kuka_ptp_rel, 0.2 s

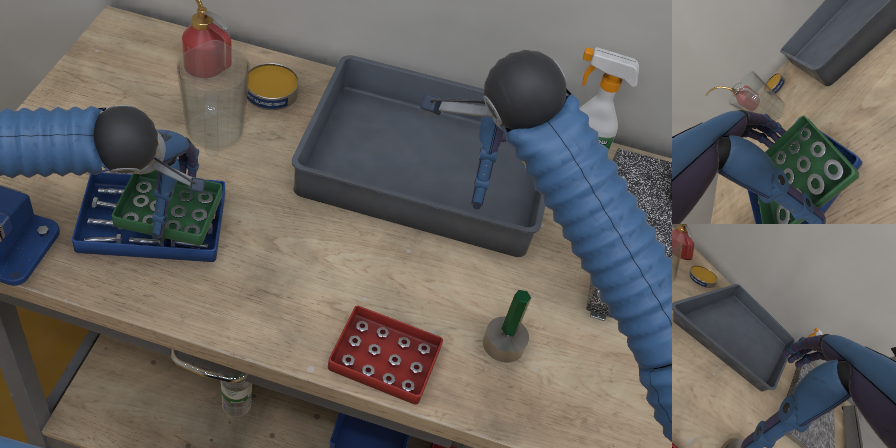R joints 100 41 -57 99 -115 101 -132, 787 -223 279, 0 0 -100, 100 0 0, 116, tips 15 -27 139, 23 111 142, 6 111 142, -11 111 137. L joints 118 52 -103 116 68 -74 72, 731 217 85, 0 -1 -100, -100 -7 0, 108, tips 15 24 140, 23 -99 143, 6 -99 142, -11 -98 137. Torso joints 245. Camera -94 -223 1105, 64 14 -75, 31 -95 8

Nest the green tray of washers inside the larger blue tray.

R: PTP_REL {A1 -0.11, A2 0.04, A3 -0.03, A4 0.05, A5 -0.02, A6 -0.06, A7 0.02}
L: PTP_REL {A1 0.48, A2 -0.23, A3 -1.44, A4 -1.04, A5 -1.05, A6 -3.25, A7 5.50}
L: GRIP(92.7)
SET_torso({t1 0.9})
